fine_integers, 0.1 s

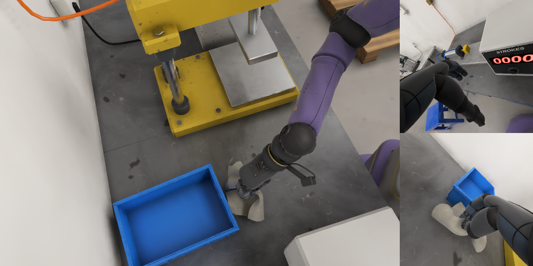R 382 -495 75, 0 -1 -100, 75 -66 1, 0, tips 17 40 102, 26 50 106, 7 50 106. L 353 -42 226, -8 0 -100, -100 0 8, 83, tips 17 11 104, 26 -92 107, 7 -92 107. Camera 618 -421 868, -35 -30 -89, -48 87 -11
38222,-49473,7488,28509,12949,-59,0,1738,3955,10183,2632,4980,10619,718,4982,10620,35290,-4172,22593,21819,-21813,-814,8260,1681,1082,10423,2632,-9182,10655,718,-9182,10655

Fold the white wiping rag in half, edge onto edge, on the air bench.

36235,-47808,6924,28544,12917,-85,0,2169,6538,8496,2632,2499,9021,718,3576,9902,35274,-4160,22604,21819,-21813,-810,8260,1681,1083,10423,2632,-9182,10655,718,-9182,10655
